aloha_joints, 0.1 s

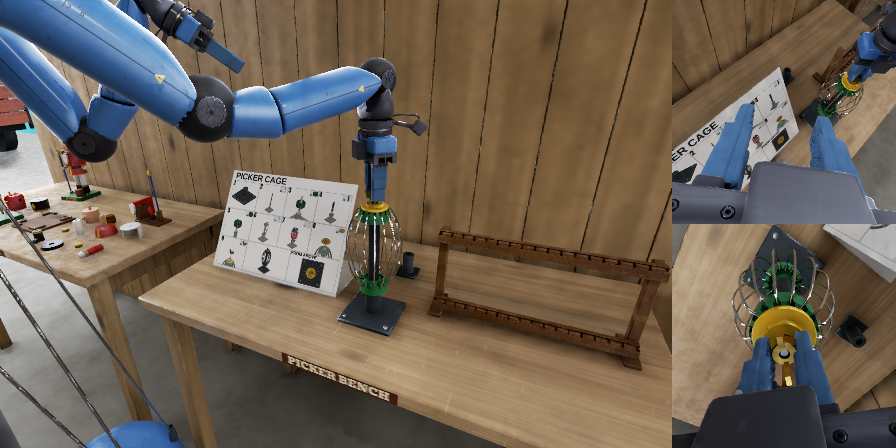R joints 8 43 59 0 -101 -167, 667 -298 1059, 0 0 -100, 36 93 0, 20. L joints -24 22 136 4 -106 -2, 529 3 1315, 69 -38 -61, -47 -88 0, 49. Torso joints 831. Base. Camera 149 -827 1309, 56 72 -40, 78 -62 -3
[-0.413, 0.379, 2.380, 0.067, -1.850, -0.027, 0.52, 0.138, 0.745, 1.032, -0.002, -1.772, -2.915, 0.21, 0.831, 0.000, 0.000, 0.000]

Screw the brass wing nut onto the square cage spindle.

[-0.413, 0.379, 2.380, 0.067, -1.850, -0.027, 0.52, 0.138, 0.745, 1.024, -0.002, -1.764, -2.915, 0.00, 0.831, 0.000, 0.000, 0.000]
